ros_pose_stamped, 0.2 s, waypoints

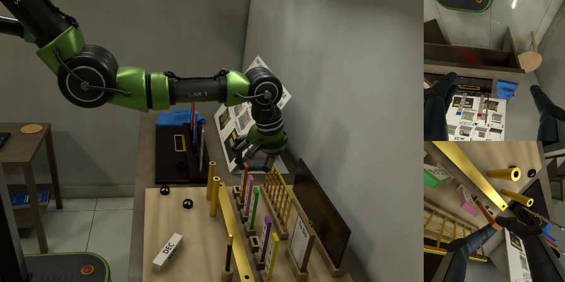R 648 -174 941, -18 40 -90, -75 53 39, 13, tips 0 -6 144, 12 10 147, -12 38 147. L 232 295 960, 48 0 -88, 0 100 0, 126, tips 0 72 146, 12 -71 147, -12 -71 147. Base. Camera 414 -915 1423, 16 86 -48, 99 -14 7
right_pose: {position: {x: 0.6482, y: -0.1743, z: 0.9413}, orientation: {x: -0.426, y: 0.876, z: 0.227, w: 0.006}}
right_gripper: {position: 0.0130}
right_thumb: {thumb_x: 0.0000, thumb_y: -0.0059, thumb_z: 0.1440}
right_index: {index_x: 0.0115, index_y: 0.0100, index_z: 0.1465}
right_middle: {middle_x: -0.0115, middle_y: 0.0384, middle_z: 0.1468}
left_pose: {position: {x: 0.2323, y: 0.2949, z: 0.9595}, orientation: {x: -0.003, y: 0.969, z: -0.002, w: 0.247}}
left_gripper: {position: 0.1256}
left_thumb: {thumb_x: 0.0000, thumb_y: 0.0719, thumb_z: 0.1455}
left_index: {index_x: 0.0115, index_y: -0.0710, index_z: 0.1467}
left_middle: {middle_x: -0.0115, middle_y: -0.0707, middle_z: 0.1465}
base: {forward: 0.0000, left: 0.0000, turn_left: 0.000}

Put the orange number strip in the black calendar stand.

right_pose: {position: {x: 0.6470, y: -0.1571, z: 0.9715}, orientation: {x: -0.427, y: 0.875, z: 0.227, w: 0.007}}
right_gripper: {position: 0.0001}
right_thumb: {thumb_x: 0.0000, thumb_y: 0.0055, thumb_z: 0.1386}
right_index: {index_x: 0.0115, index_y: -0.0044, index_z: 0.1404}
right_middle: {middle_x: -0.0115, middle_y: 0.0380, middle_z: 0.1468}
left_pose: {position: {x: 0.2324, y: 0.2947, z: 0.9595}, orientation: {x: -0.003, y: 0.969, z: -0.002, w: 0.247}}
left_gripper: {position: 0.1254}
left_thumb: {thumb_x: 0.0000, thumb_y: 0.0718, thumb_z: 0.1451}
left_index: {index_x: 0.0115, index_y: -0.0703, index_z: 0.1469}
left_middle: {middle_x: -0.0115, middle_y: -0.0705, middle_z: 0.1470}
base: {forward: 0.0000, left: 0.0001, turn_left: 0.000}
